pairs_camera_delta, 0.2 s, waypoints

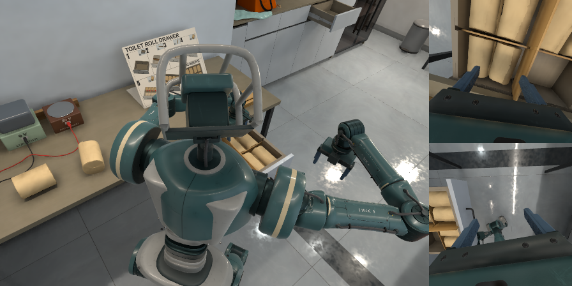R 425 94 1038, -2 64 77, 75 51 -41, 98. L 104 -44 1313, 5 65 76, -78 50 -37, 86. Base. Camera 1727, 7 -69 -72

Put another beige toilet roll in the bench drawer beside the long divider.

R: position x=-1 y=+0 z=-1 rotation rx=+0.1 ry=+0.1 rz=-0.1 | L: position x=-6 y=+5 z=-4 rotation rx=-1.7 ry=-1.5 rz=+2.7 grip=-3 | base forward=+0 left=+1 turn_left=+0.0
